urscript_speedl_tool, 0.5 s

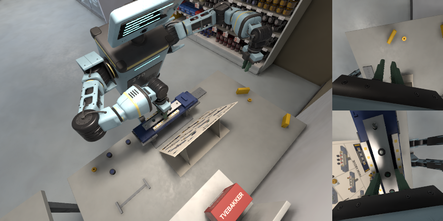R -70 701 454, 0 100 0, -64 0 77, 40. L 431 639 715, 1 100 0, 30 0 -95, 18. Base. Camera 887, -6 83 56, 100 7 0

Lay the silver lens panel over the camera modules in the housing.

speedl(in_tool([0.000, 0.000, 0.001, 0.00, 0.00, 0.00]), a=5) # right
rq_move(252) # right
speedl(in_tool([0.000, 0.000, 0.000, 0.00, 0.00, 0.00]), a=5) # left
rq_move(214) # left
set_base([0.000, 0.000, 0.000])
